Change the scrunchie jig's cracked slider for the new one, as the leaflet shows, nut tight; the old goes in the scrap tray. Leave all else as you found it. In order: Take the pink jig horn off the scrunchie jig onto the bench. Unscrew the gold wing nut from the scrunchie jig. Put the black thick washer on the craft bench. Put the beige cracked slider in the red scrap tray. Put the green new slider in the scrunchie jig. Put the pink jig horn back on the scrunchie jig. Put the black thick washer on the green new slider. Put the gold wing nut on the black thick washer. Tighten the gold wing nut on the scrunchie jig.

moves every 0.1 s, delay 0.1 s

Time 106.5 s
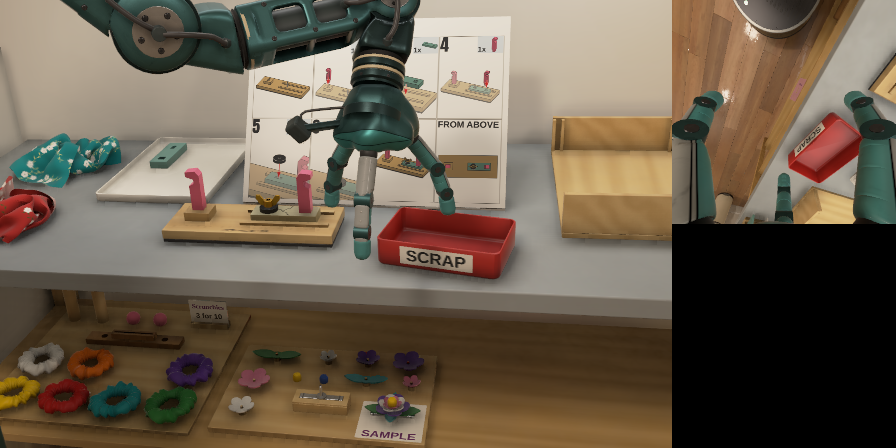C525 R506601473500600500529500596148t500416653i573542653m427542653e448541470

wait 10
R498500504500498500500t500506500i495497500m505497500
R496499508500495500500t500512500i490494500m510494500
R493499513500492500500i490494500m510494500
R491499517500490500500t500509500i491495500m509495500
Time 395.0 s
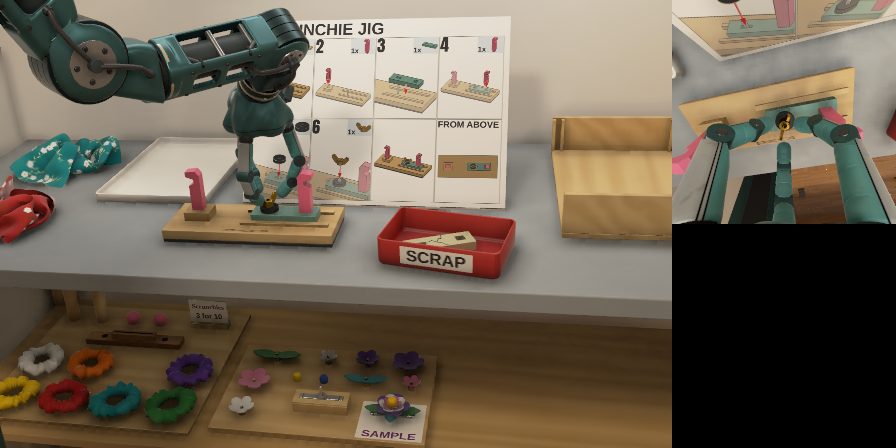C525 R466614530500600500560500420031t500477653i520511653m478513653e424550476

R500497500500486500500
R499499499500483500500m504498499
R499499500500482500500
R499500501500482500500
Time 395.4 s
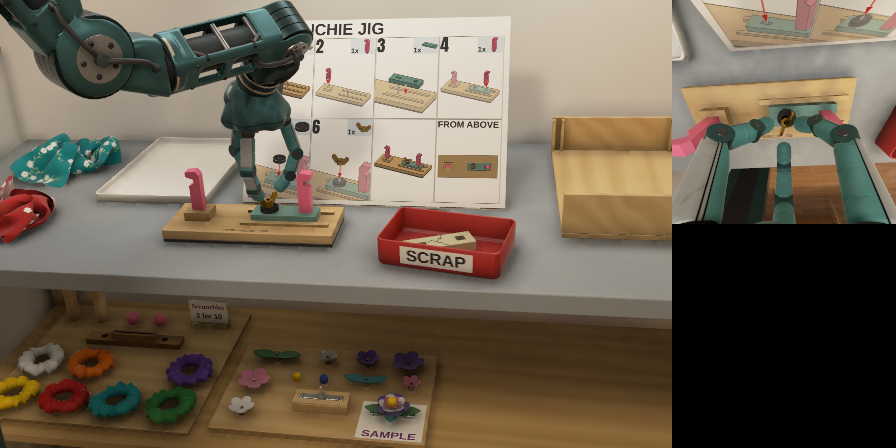C525 R466613530500600500573500432029t500477652i520511653m479512653e426549478

R499500500499483500500
R499499500499483500500
R499499500500483500500
R500500500500483500500
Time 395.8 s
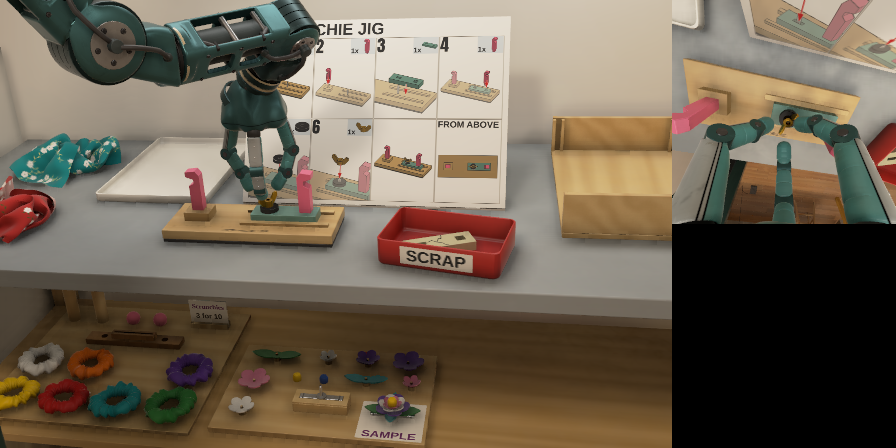C525 R465613530500600500589500454028t500477652i520511653m481511652e429546482

R499500499500482500500
R499500500500482500500
R498501500500483500500
R499500500499483500500
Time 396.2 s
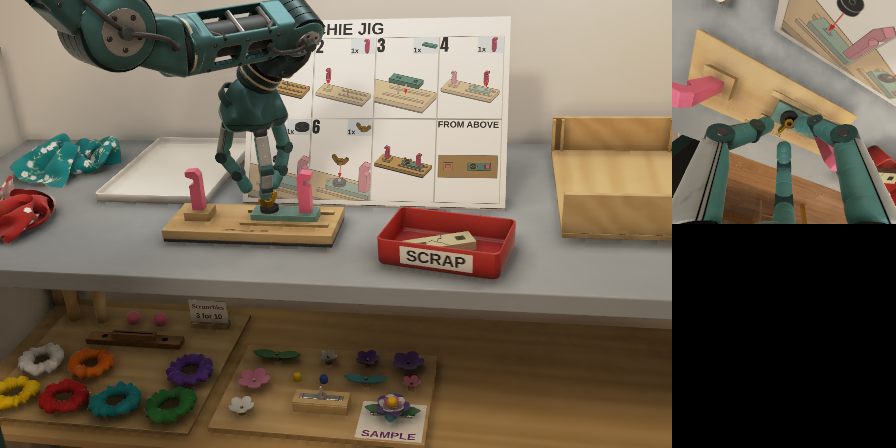C525 R465613530500600500598500480028t500477652i520511653m481511652e432543485

R499500500499483500500
R500501501500486500500
R500501500500492500500
R500501500500496500500
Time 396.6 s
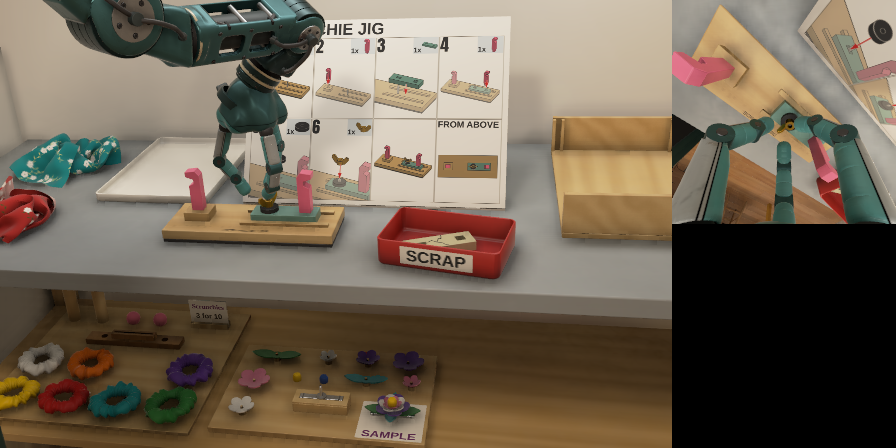C525 R464613530500600500600500504028t500477652i520511653m481511652e433540488

R500500501500498500500
hold
R500500500
hold
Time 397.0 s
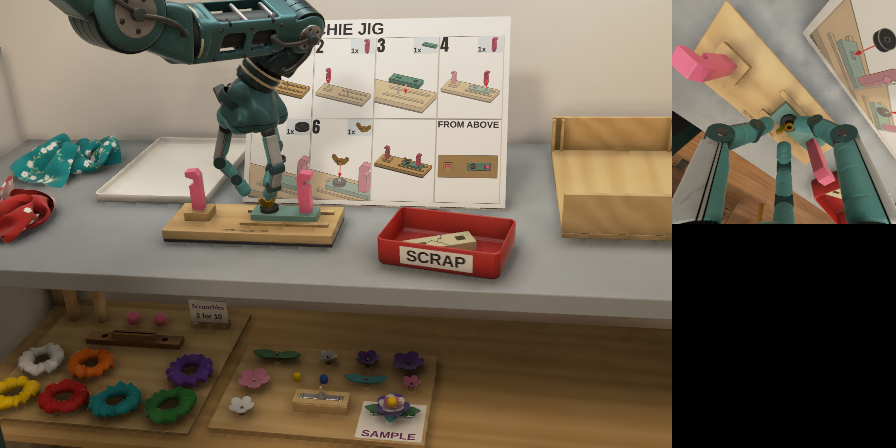C525 R464613530500600500600500509028t500477652i520511653m481511652e434540489

hold
R500501499
R499503499499501501500
R499505499
R500505500500501500500
R500505500
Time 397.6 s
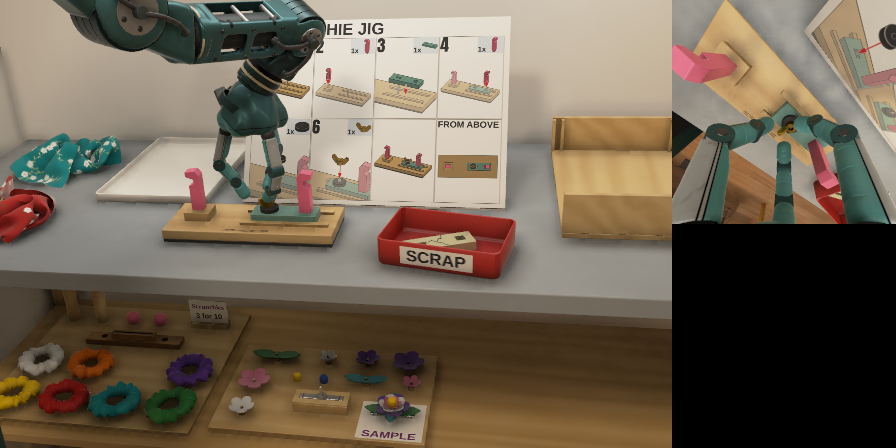C525 R464614530499600499600501508028t500477652i520511653m481511652e435539490

R500506500500501500500
R500506500500501500500
R500504500500502500500
R500503500500504500500
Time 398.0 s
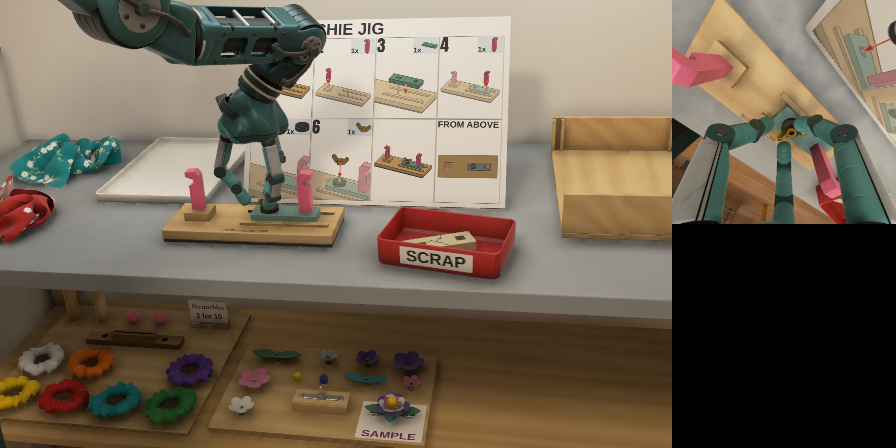C525 R464617530500600499600500506028t500477652i520511653m481511652e435538490

R500502500500506500500
R500501500500507500500
R500500501500508500500
R499500501500507500500
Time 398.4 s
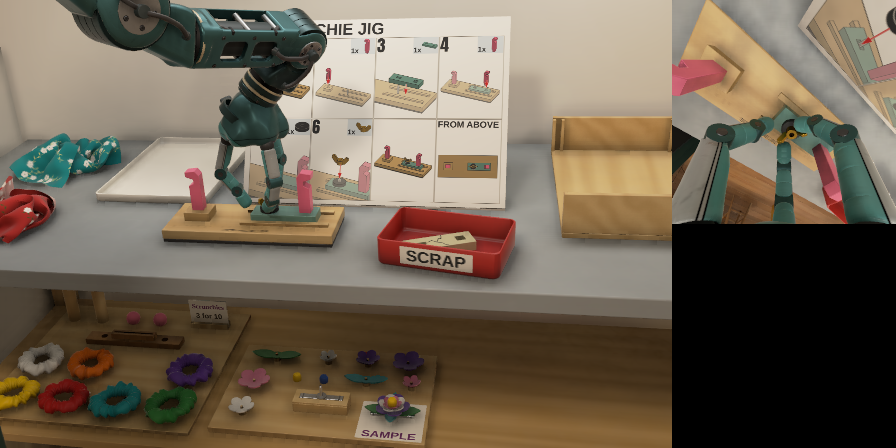C525 R464618530499600499600501498028t500477652i520511653m481511652e435539489

R500500501500505500500
R500500501501503500500
Ri499500499
R500500500500501500500
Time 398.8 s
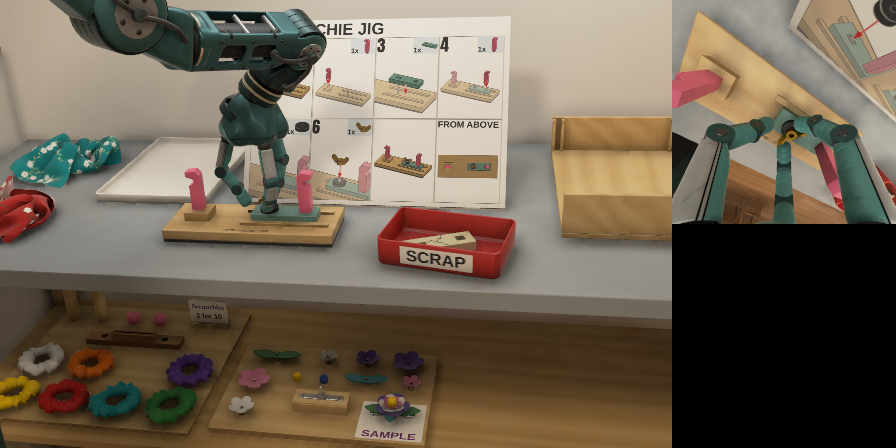C525 R464618531499600500599501490028t500477652i520511653m481511652e434540488

R500500500
hold
Rm505497501
hold
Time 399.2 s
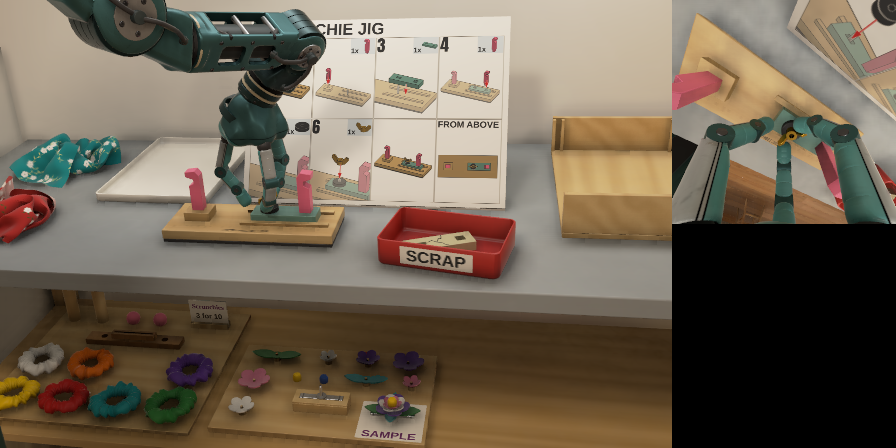C525 R464618531499600500599501489028t500477652i519511652m481511652e434540488

hold
Rm507496499
hold
Rm506496499
Rm507496498
Rm508495497
Rm510494496
Rm511493494
hold
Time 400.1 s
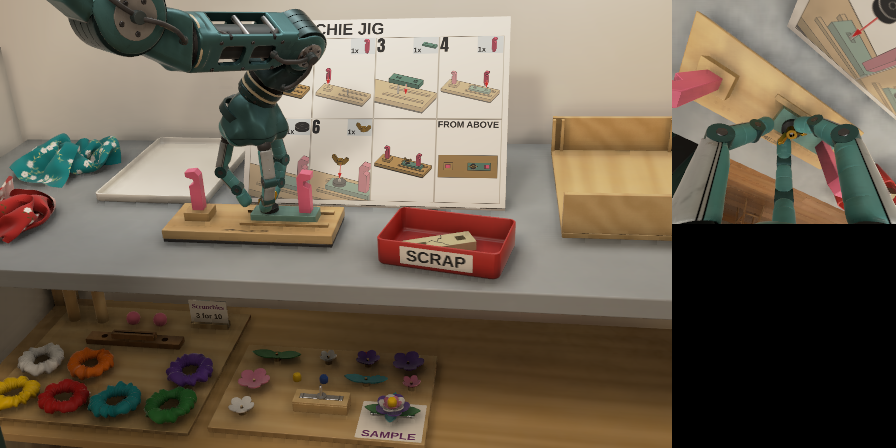C525 R464618530499600499599501489024t500477652i520511652m486508655e434540488

Rm505497497
Rm507496496
Rm509495495
R500500501500501500500m511493494
R500499501500502500500
R500499501500504500500
R500499501500505500500
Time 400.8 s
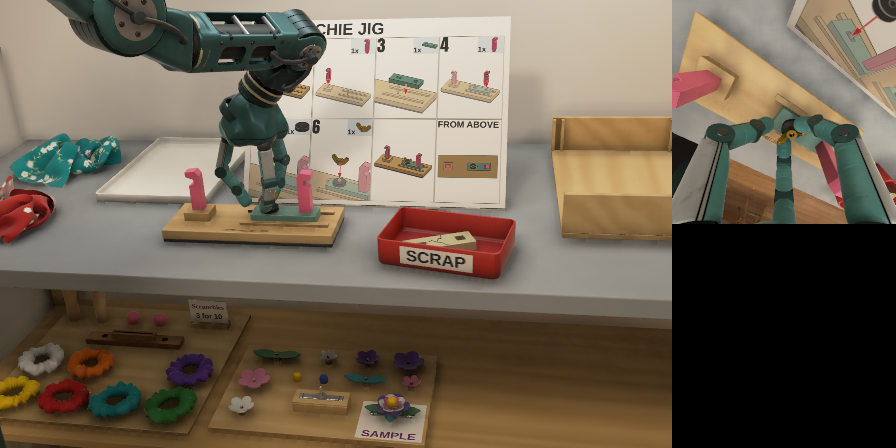C525 R464618530499600499599501488024t500477652i520511652m486508654e434540488

R500499501501506500500
R500498501501507500500
R500499501500507500500
R500499501500507499500
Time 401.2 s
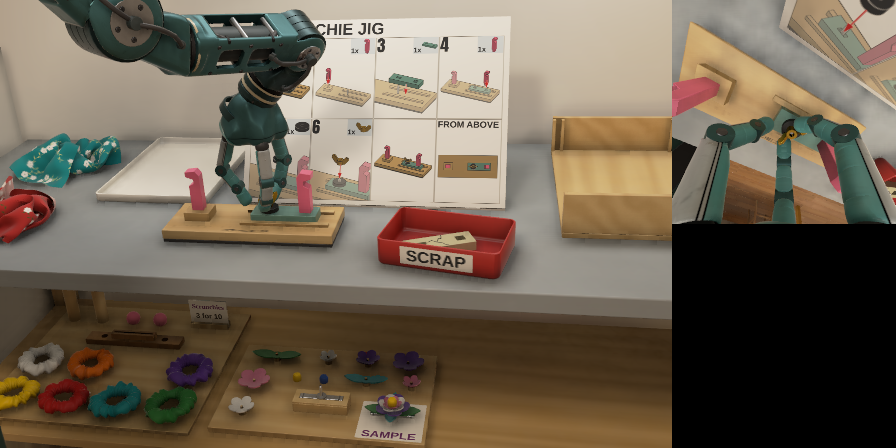C525 R464618530499600500598501480025t500477652i520511652m485508654e433542486

R500499501500506499500
R500499501500504500500
hold
R500499501501503500500
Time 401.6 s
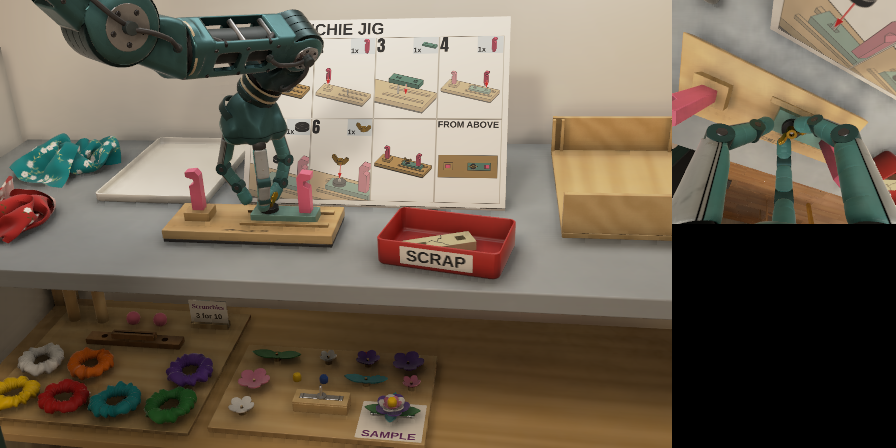C525 R464618531500600499596500472025t500477652i520511652m485508654e432542486

hold
R500499501500503500500
R500499501500503500500
R500499501500503500500
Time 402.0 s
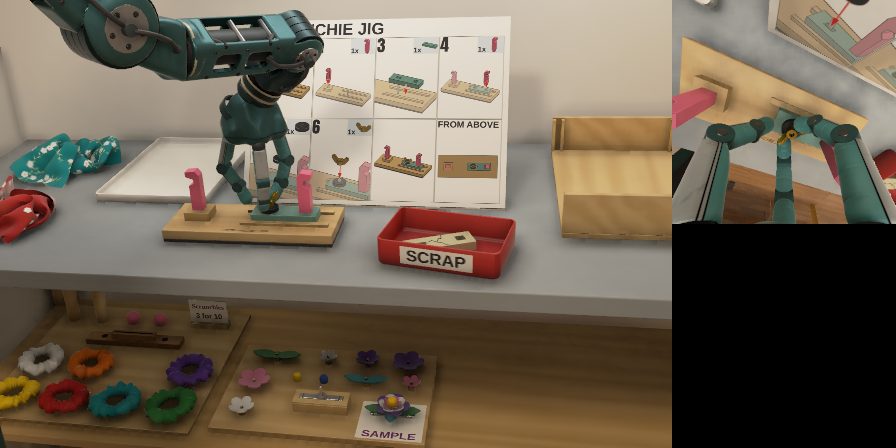C525 R464618531499600499595500469025t500477652i520511652m485508654e432543485

R500499500500503500500
hold
R500499500500503499500
R500499501500503499500
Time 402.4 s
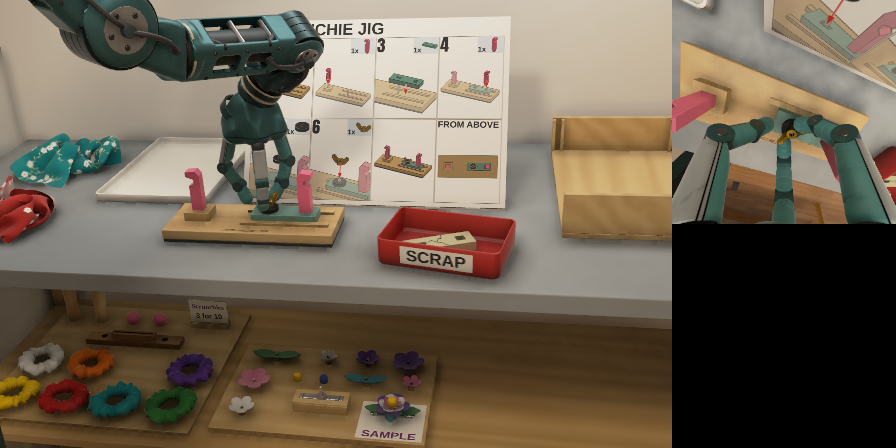C525 R464618531499600499594501466024t500477652i520511652m486508654e432543485

R500499501500504500500
R500499501501506500500
R500499501501506500500
R500499501500504500500
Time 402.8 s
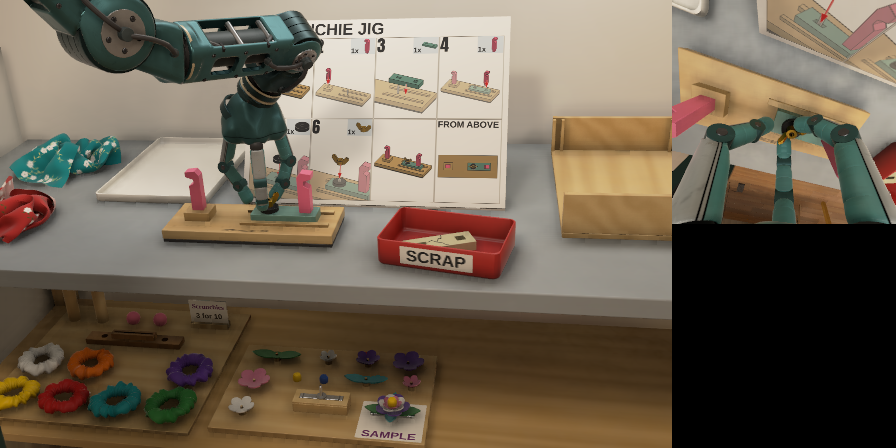C525 R464618531500600500592500461024t500477652i520511652m486508654e431544484

R500500501500503500500
hold
R500500501500502500500
R500500501500503500500
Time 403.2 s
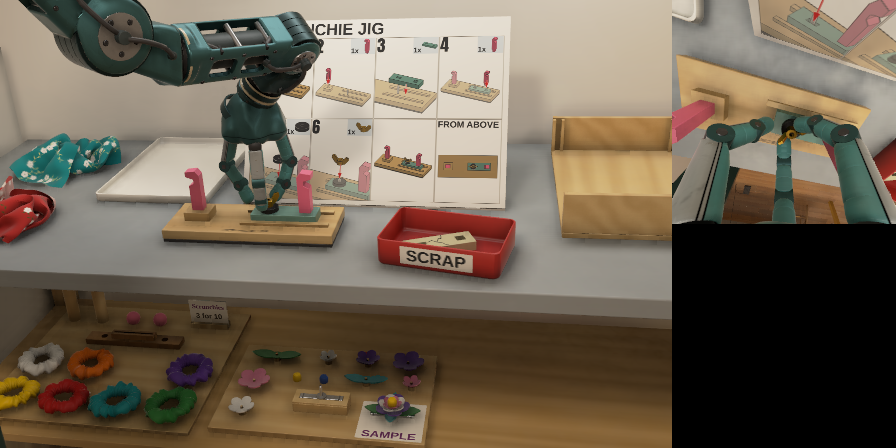C525 R464618531499600500590500457024t500477652i519511652m486508654e431544483

R500499501500505500500
R500499501500506500500
R500499501500507500500
R500499501500507499500
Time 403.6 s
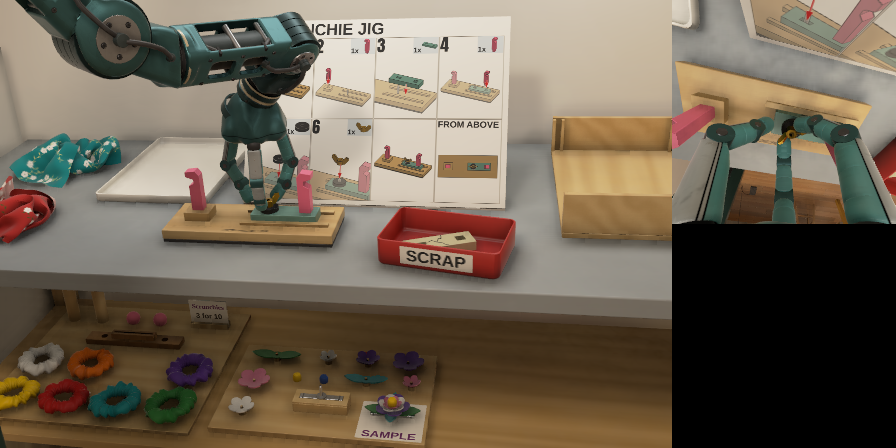C525 R464618531499600499587500451024t500477652i519511652m486508654e430545483

R500499501500507499500
R500499501500507500500
R501499501500507500500
R501499501500507500500
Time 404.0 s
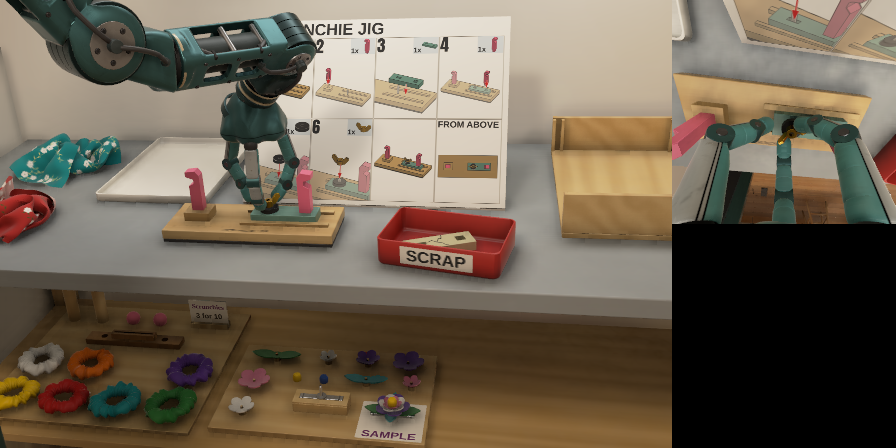C525 R464618531500600499582500443024t500477652i520511652m486508654e429546481

R500499501500507500500
R500499501501506500500
R500499500501505500500
R500499500500504500500
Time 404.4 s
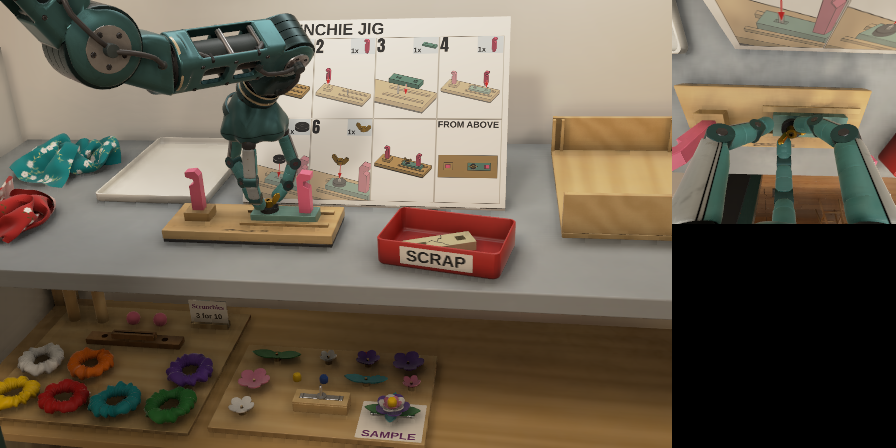C525 R464618532499600500576500435024t500477652i519511652m486508654e428547480

hold
hold
hold
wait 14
R500498500500498499500m506496497
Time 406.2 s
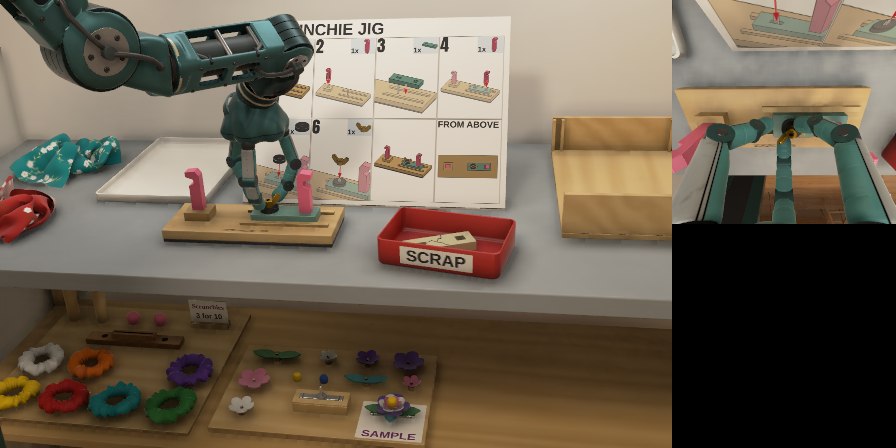C525 R464618532499600499574500433024t500477652i520511652m486508654e427547480

R500498500500496500500m501500500
R500499500500495500500t500499500i501500500m499500500
R500499500500493500500t500498500i502501500m499501500
R500500499500490500500t500497500i503502500m498501499
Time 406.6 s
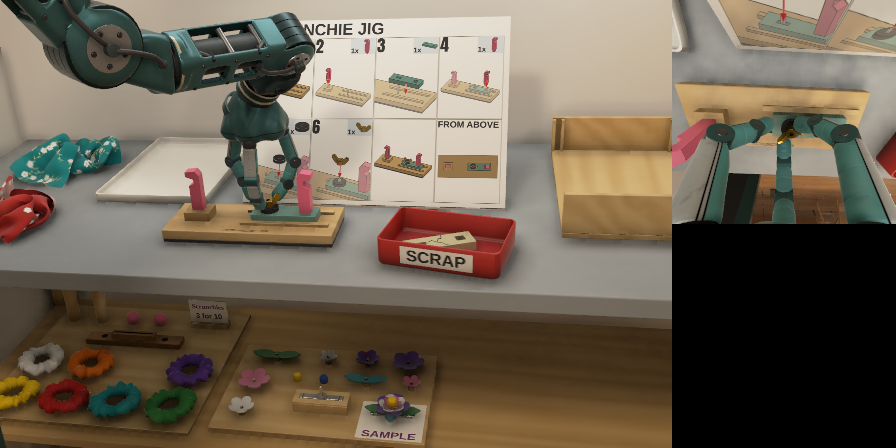C525 R464617532500600500579500439026t500477652i520511652m484509655e428547481

R501500499500487500500t500496500i503502500m498501499
R501500499500484500500t500492500i507504500m491505499
R501500498500483500500t500490500i509505500m486508499
R502500498500482500500t500493500i507504500m488507499
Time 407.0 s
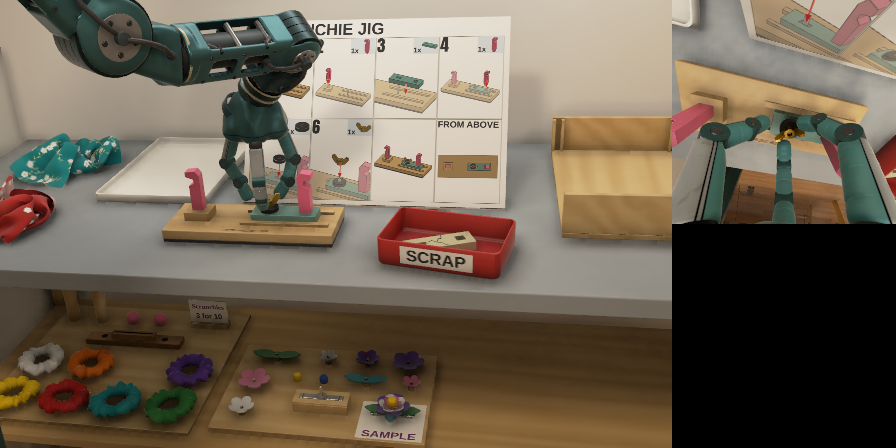C525 R465617531500600500590500457037t500471652i524514652m480511653e431545483

R501500498500482501500t500497500i503502500
R501499498500482500500
R502499498499482500500
R502500498499482500500
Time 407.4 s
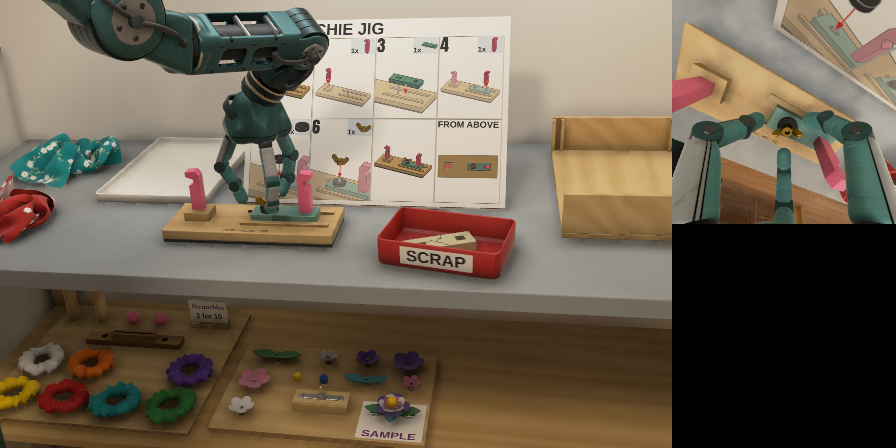C525 R466617530500600500599500483052t500466653i529517652m470517653e434541487

R503500498500483500500
R503500497500483500500
R503499497500482500500
R502500497500484500500
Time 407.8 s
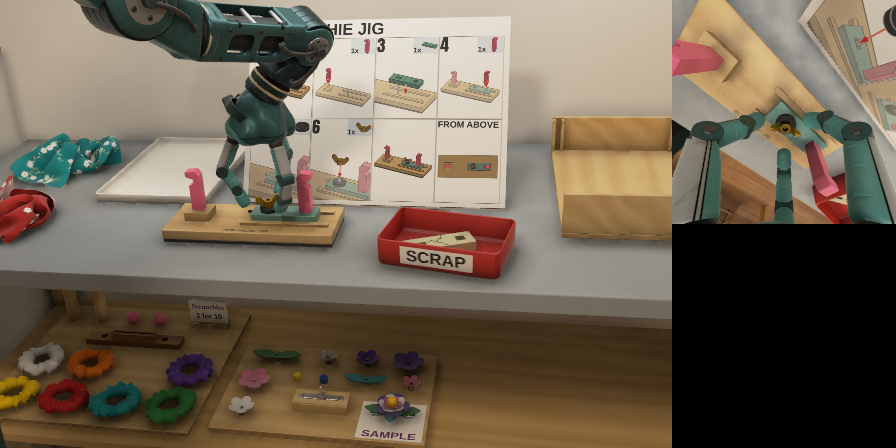C525 R467617529500600500599500510052t500466653i529517652m470517653e437537491

R502500498499486500500
R502500499499489500500
R502500499500492500500
R501500499500496500500
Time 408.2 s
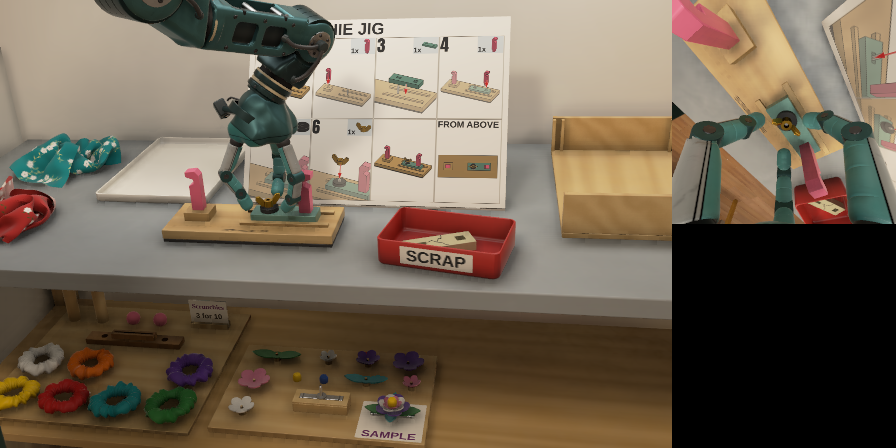C525 R468617528500600499595501530052t500466653i529517652m470517653e440532494

hold
hold
R500500500500500500500
Rt500510500i494497500
Rt500511501
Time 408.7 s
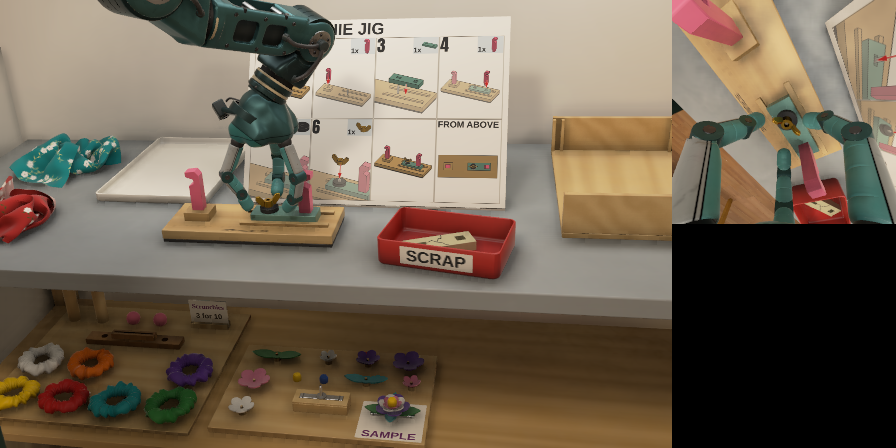C525 R468617528499600500595501532051t500466653i529517652m470517653e440532495

Rt500511501
Rt500509500
hold
Rt500504499
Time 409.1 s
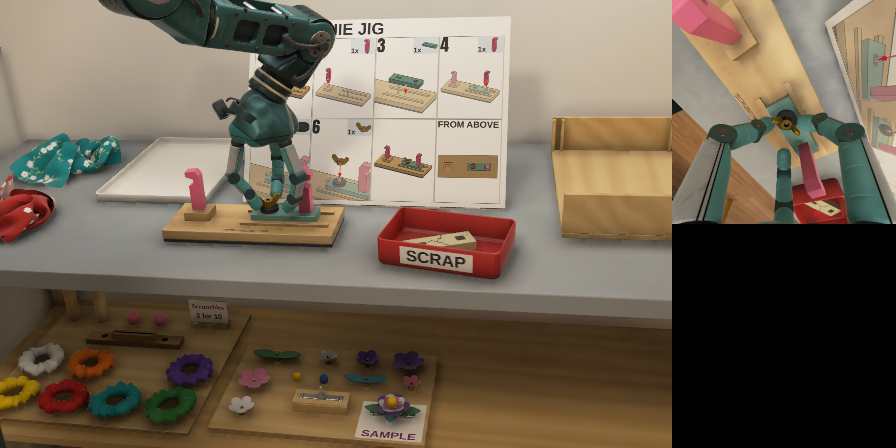C525 R468617528499600500595501532039t500478653i524514652m470517653e440532495

hold
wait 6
R500501500
hold
hold
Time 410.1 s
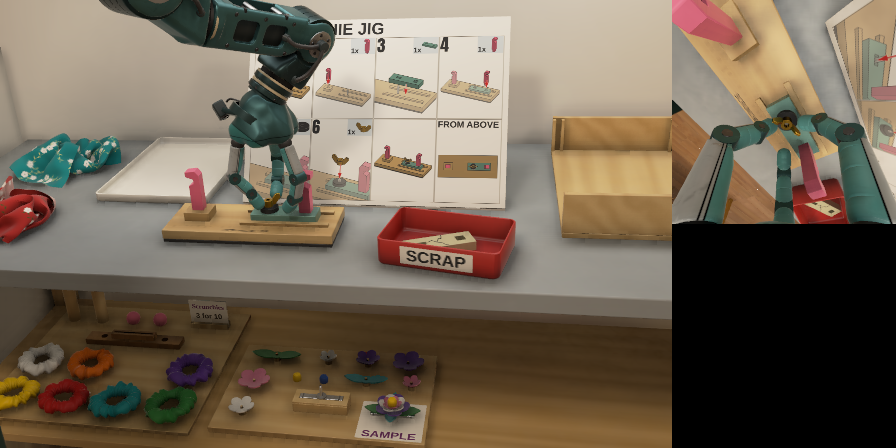C525 R468618528499600500595501532036t500482652i524514652m470517653e440532495

hold
Ri494496501
hold
Ri494496501
Ri492495499
Ri492495499
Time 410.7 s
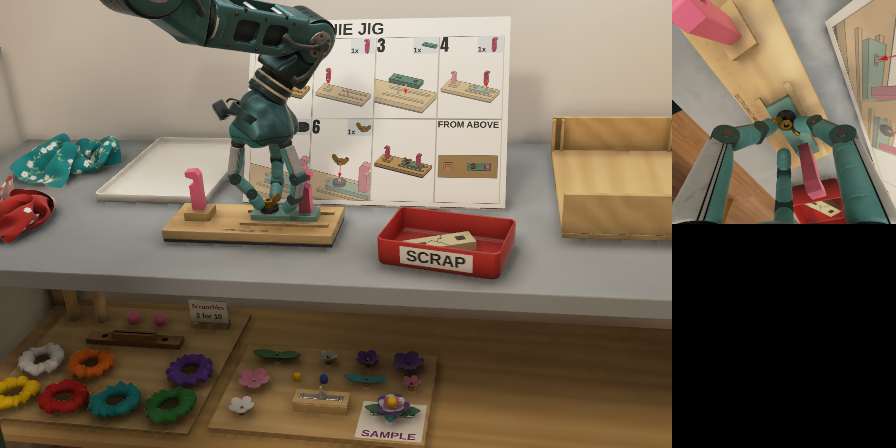C525 R468618528499600500595501532033t500482652i519511654m470517653e440531495

Ri492495499
Ri491495498
Ri491495497
Rt500501500i491495497
hold
Rt500502500
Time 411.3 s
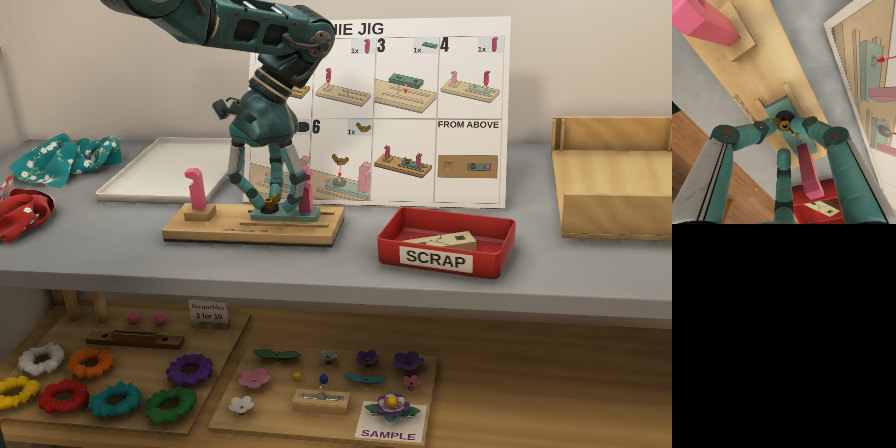C525 R468617529500600500595500532030t500482653i516509655m470517653e440531495

hold
Rt500502499
R499500498499501500500
R499500498499503500500
R499501498500504500500
R499501499500505500500
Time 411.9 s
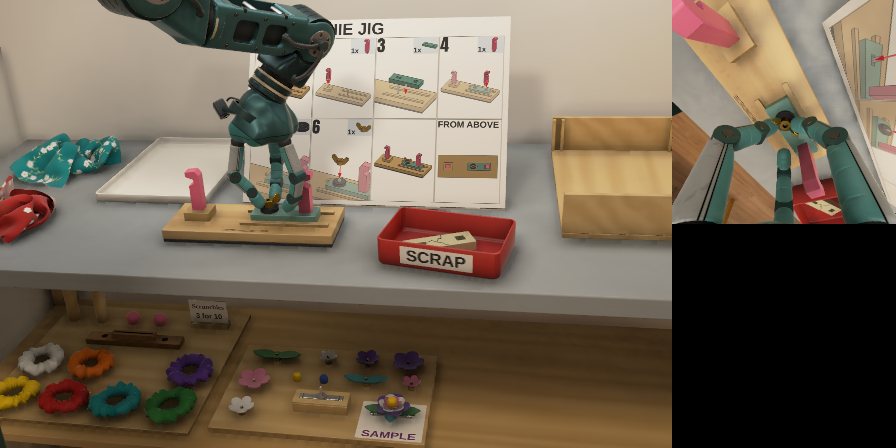C525 R468617529500600500595500530030t500483652i516509655m470517653e440532495

R499501499500506500500
R499501499500506500500t500499500
R499501499499507500500t500498500
R499501500499507500500t500497501
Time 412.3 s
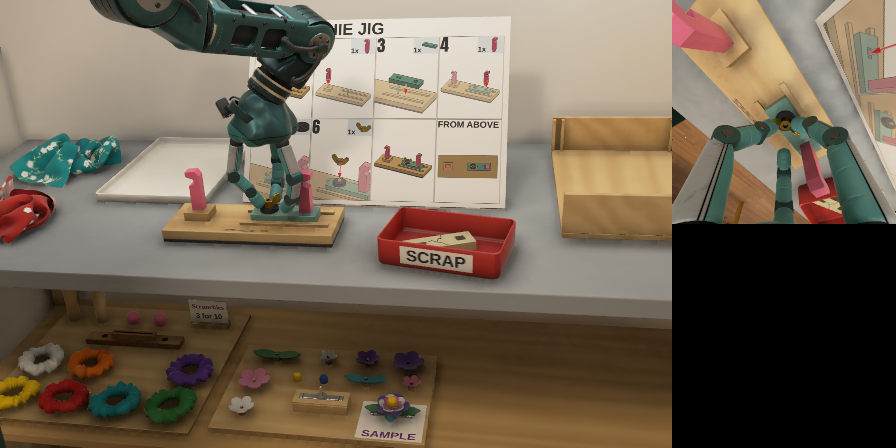C525 R468617529500600500597500522030t500483652i516510655m470517653e439534493

R499501500500505500500
R499501500500504500500t500496502
hold
R499501500500503501500
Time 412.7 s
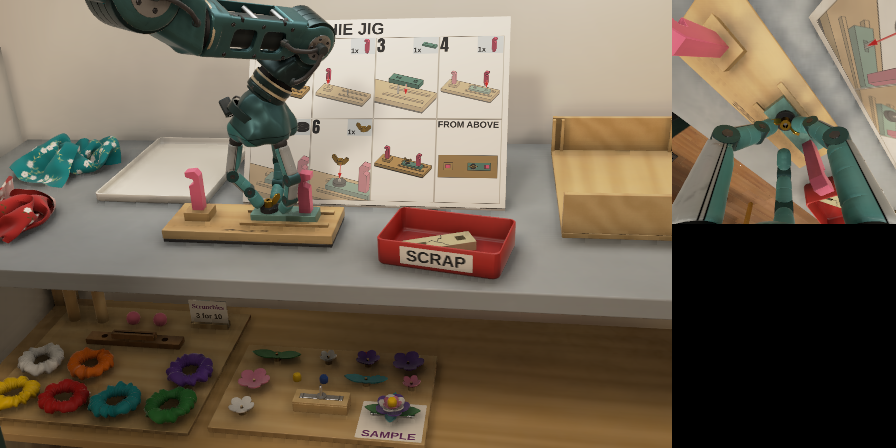C525 R468617529500600500599500516031t500482652i517510656m470517653e439535492

R499501500500503501500t500501499
R500501499500503500500
R500501499500505500500t500505497
R499500499499507500500t500506497
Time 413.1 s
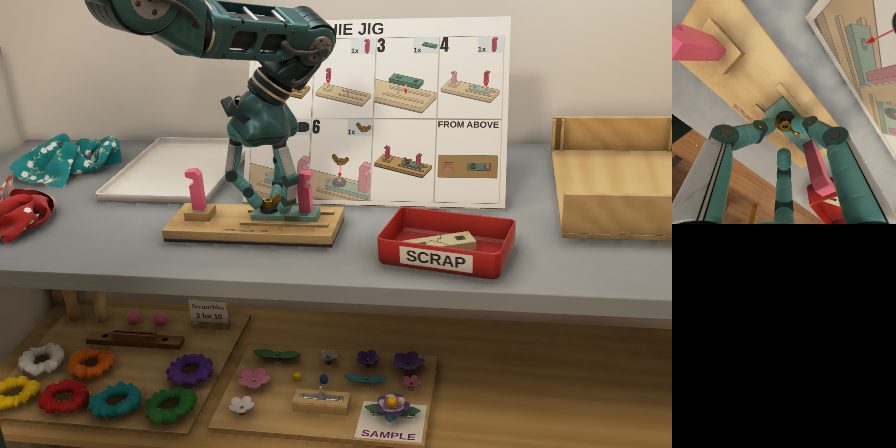C525 R468617529500600500599500513032t500481653i517510656m470517653e439535492

R500500499499507500500t500506498
R500500499500507500500
R500500499500507500500
R500500499500506500500
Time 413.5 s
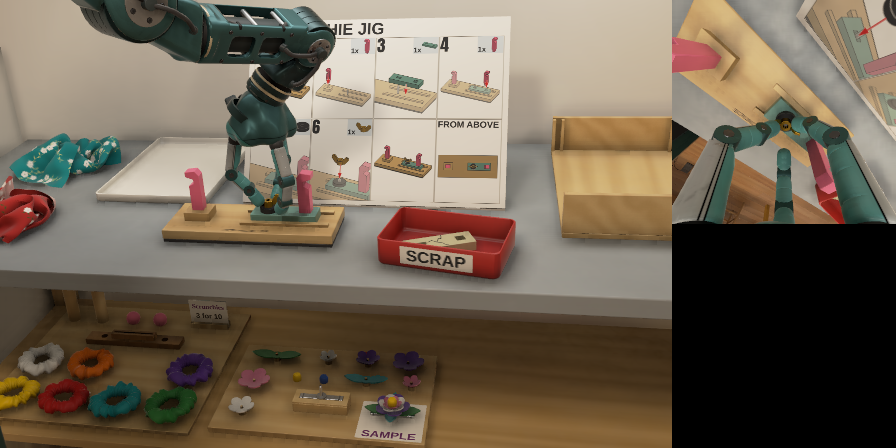C525 R467617529500600500600500503029t500486651i517510656m470517653e438537490

R500501499500505500500t500493503
R500501499500504500500t500490504
R500501499499503500500t500486505
R500501499499503500500t500486504
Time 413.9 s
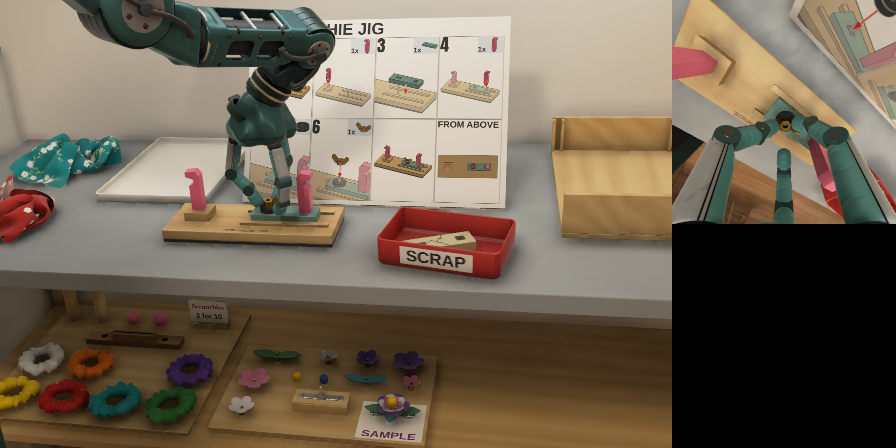C525 R467617528500600500600500497031t500483652i517510656m470517653e437538489

Rt500487503
R500500499500503500500t500496500
Rt500511497
R499500497499502500500
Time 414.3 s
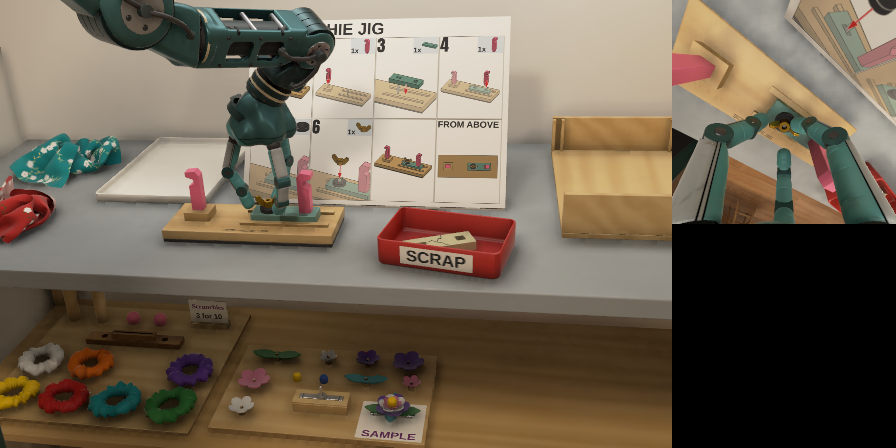C525 R467617529499600500600501493038t500471655i516509655m470517653e437539488

R500499499500500500500t500514496
Rt500519493
Rt500523490
Rt500524489
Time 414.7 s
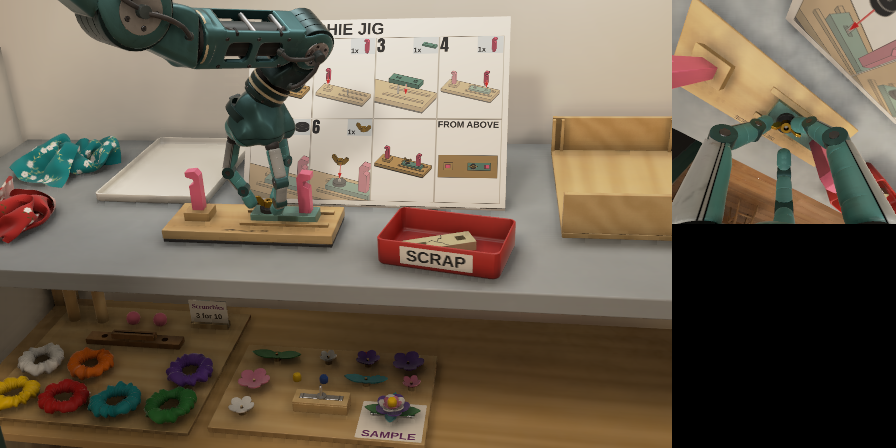C525 R466618529499600500600501493034t500477655i516509656m470517653e436539488

Rt500524488
Rt500515493i493496497
R504498499500499499500t500503499i498499499
R503498499500497499500t500498501i499500500m499500500
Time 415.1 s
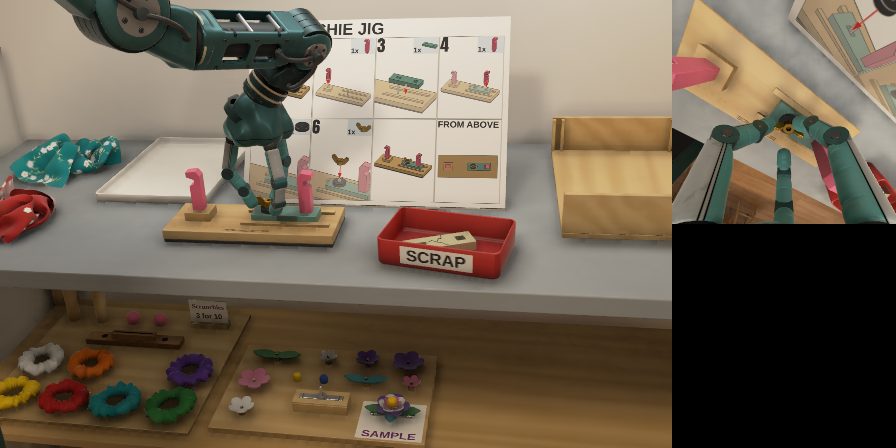C525 R466618529500600500600500493034t500480654i518510656m470517653e436539488

R502498499500494500500t500497501i500500499m498501500
R502498499500491500500t500497500i501501500
R501499499500488500500m499500500
R501499500499487500500m502499500
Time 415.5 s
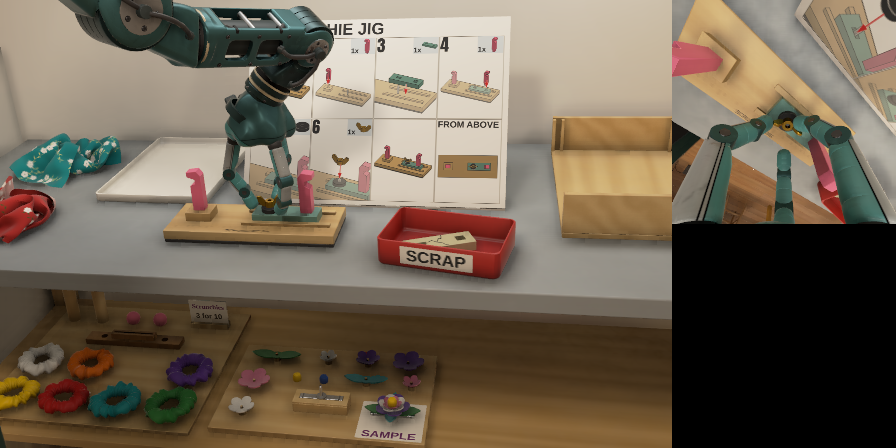C525 R467617528500600500600500504038t500476655i519511656m469518653e436539488

R502499500499487500500m503498500
R503500500500487500500i500500499m504498500
R504501501500490500500t500499499i501500498m504498500
R504501502500493500500t500500499i503502498m504497500
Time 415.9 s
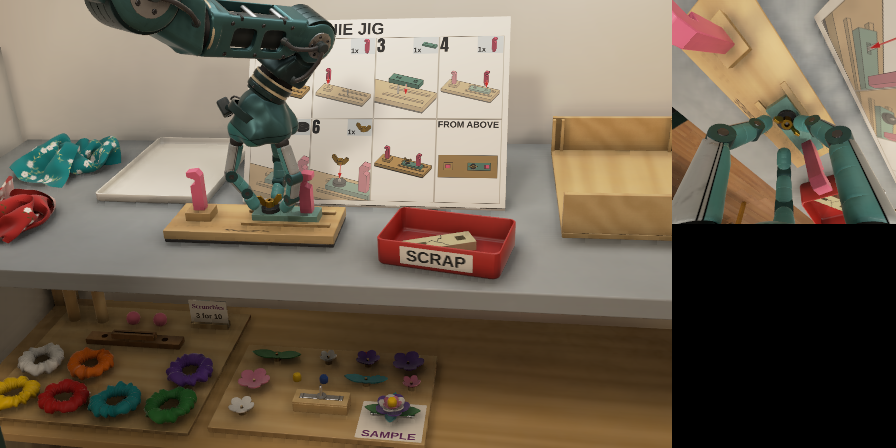C525 R468617528500600500597500523036t500475654i519511656m472516653e438535492

R503499502500498500500t500501499i502501498m505497500
R502499501t500502499i501500498m505497500
R501499500500502500500t500502499m505497500
R501499501500502500500i499499499m504498500
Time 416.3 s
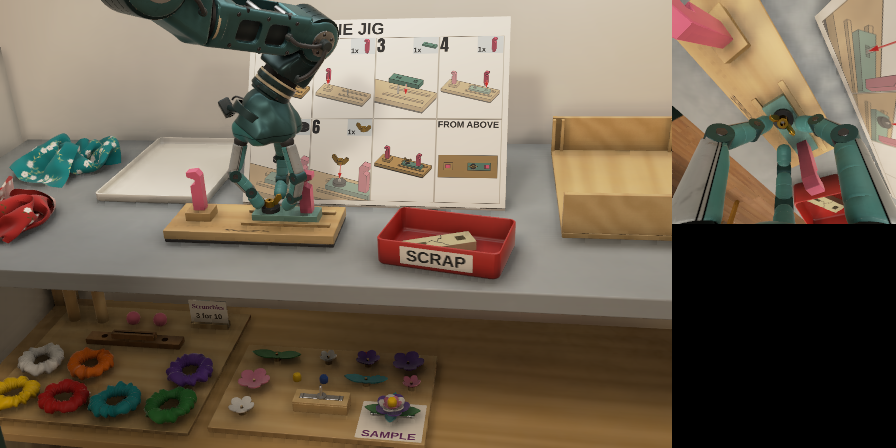C525 R469617529500600500596500526033t500476653i521512653m477513653e441531494

R501500500
hold
hold
hold
R499500501
